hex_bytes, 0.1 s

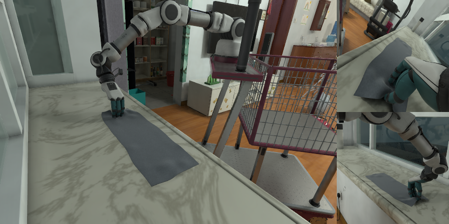R -206 345 733, 1 100 -2, 59 -2 -81, 28, tips 15 13 124, 21 56 126, 4 56 125, -13 55 122. Camera 1020, 2 41 91, 100 -4 0

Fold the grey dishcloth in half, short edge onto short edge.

800800800800800800C0E8008008008007E88018007ED8018007E97FA
